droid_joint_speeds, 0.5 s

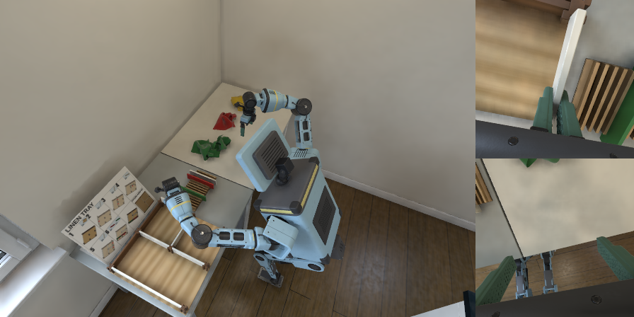R joints 10 144 48 89 138 -98 37, 474 -266 1120, 0 0 -100, 0 -100 0, 110. L joints 130 34 -84 67 -91 98 35, 651 272 884, 3 0 -100, 4 -100 0, 7. Torso joints 281. Base. Camera 51 791 2191, 26 -59 -77, -89 -45 4

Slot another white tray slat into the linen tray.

[0.00, 0.00, 0.00, 0.00, 0.00, 0.00, 0.00, 0.00, -0.03, -0.03, 0.00, -0.06, 0.01, 0.00, -0.03, 1.00, 0.000, 0.000, 0.000, 0.000]
